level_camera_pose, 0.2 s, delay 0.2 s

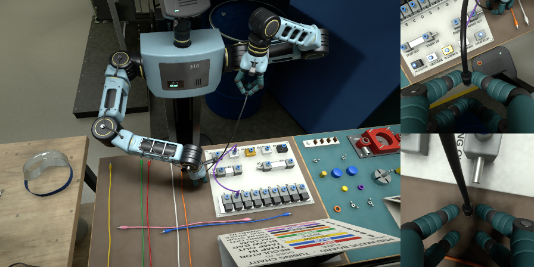R 15 898 419, 12 98 16, 31 12 -94, 17, tips 18 -17 131, 19 17 131, -19 16 131, -19 -17 131. L 179 577 598, -4 99 -15, -96 0 28, 5, tips 19 10 130, 19 -11 131, -19 -4 130, -19 6 130. Base. Camera 1786, 2 82 57, 100 -3 0
R504724355512598516531512406017t500500500i500500500m500500500r500500500 L545644399496599485404500528005t500500500i500500500m500500500r500500500 B500500500

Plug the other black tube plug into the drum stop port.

R504725355512598516531512406008t500504500i500496500m500496500r500505500 L545644399496599485404500528000t500479489i500537473m500532475r500468476
